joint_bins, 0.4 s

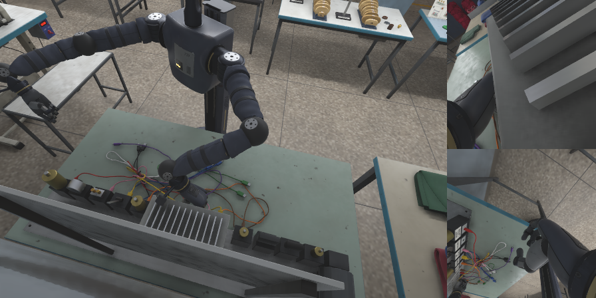R joints 85 29 -80 28 -67 98 -103, 656 -243 153, -24 91 -34, 9 -33 -94, 10, tips 18 29 107, 18 65 108, 6 43 74, -10 41 66, -22 40 59. L joints 91 56 -112 92 -116 97 -22, 522 452 35, 18 8 -98, 41 -91 0, 0, tips 19 -36 106, 18 -57 108, 6 -45 63, -10 -43 56, -22 -41 51. Torso joints 662. Base. Camera 684 677 862, -46 -34 -82, -65 76 5

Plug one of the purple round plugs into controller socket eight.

128 127 128 126 128 128 127 28 128 128 128 128 128 128 128 128 128 128 128 128 128 128 128 128 128 128 128 128 128 128 22 126 143 135 125 113 134 128 129 132 128 129 134 128 129 134 128 128 128 128
